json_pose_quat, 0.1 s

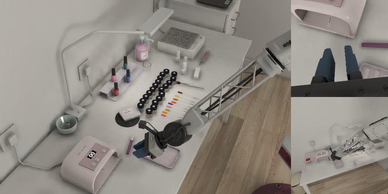R 171 911 97, 26 75 -61, 95 -32 0, 22. Camera -604 1154 1107, 71 -24 -66, -31 -95 2
{"arm": {"position": [0.171, 0.911, 0.097], "rotation": [0.255, -0.731, -0.522, -0.358], "gripper": 0.022}}

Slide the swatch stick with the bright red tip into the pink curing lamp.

{"arm": {"position": [0.171, 0.905, 0.101], "rotation": [0.257, -0.728, -0.527, -0.354]}}
